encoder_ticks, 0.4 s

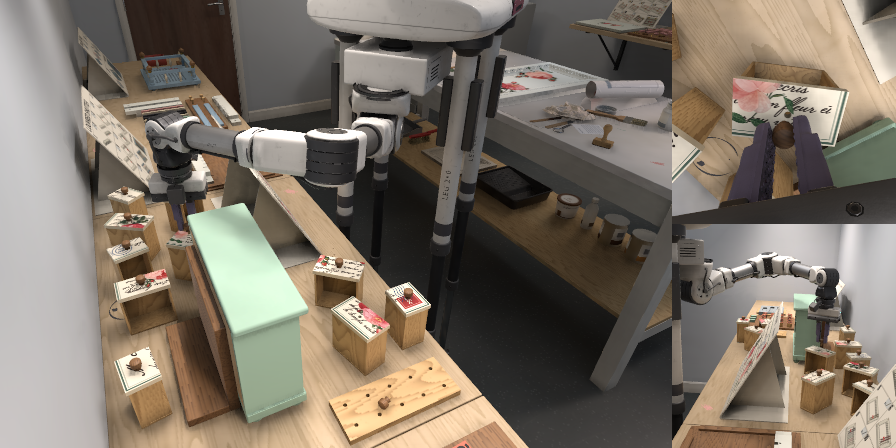R joints -15 104 89 108 77 87 53, 607 -302 148, 0 0 -100, -57 82 0, 16. Torso joints 670. Base. Camera 1205 406 718, -73 -40 -55, -48 88 0
1873,3226,3063,3277,2924,3033,2647,16,670,0,0,2048

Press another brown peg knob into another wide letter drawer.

1867,3217,3076,3287,2937,3022,2645,0,670,0,0,2048
